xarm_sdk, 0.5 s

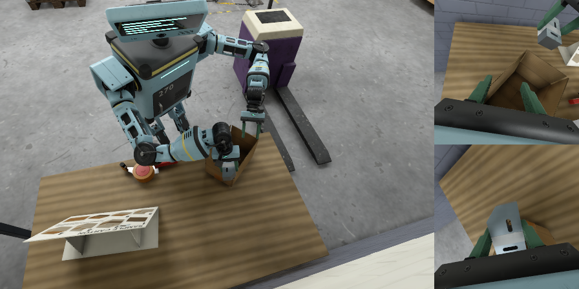R 596 -128 264, 33 -2 -94, -73 -64 -24, 56. L 553 88 251, 47 -58 -67, -78 -63 0, 60. Base. Camera 799 -500 1115, -32 43 -84, 74 67 5
right.set_servo_cartesian([596.0, -127.9, 263.9, -165.9, -13.0, -51.9])
right.set_gripper_position(432)
left.set_servo_cartesian([552.7, 88.5, 250.7, 179.8, -48.3, -50.9])
left.set_gripper_position(461)
base.move(0.0, 0.0, 0.0)

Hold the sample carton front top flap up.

right.set_servo_cartesian([594.7, -126.8, 268.3, -165.8, -13.2, -52.0])
right.set_gripper_position(355)
left.set_servo_cartesian([551.7, 89.5, 251.1, 179.8, -48.4, -51.0])
base.move(-3.5, 67.9, -5.9)
